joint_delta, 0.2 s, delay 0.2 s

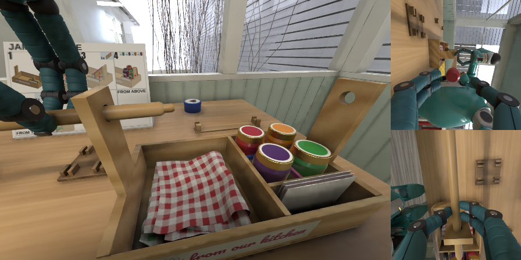R joints 103 21 -70 97 -84 89 -84, 339 103 180, 1 5 -100, 100 1 1, 9, tips 0 -14 145, 12 13 146, -12 13 146. L joints 13 80 -24 75 -7 97 -110, 334 389 175, 1 -100 0, 0 0 100, 54, tips 0 36 146, 12 -35 147, -12 -35 146. Torso joints 487. Base. Head -10 30. Camera 197 -16 229, 85 -15 -50, -17 -99 0

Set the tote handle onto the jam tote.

R500501500501500499501491t500526486i500475486m500476488 L488498503537498466496492t500496499i500503500m500503500 B500500500 E500500
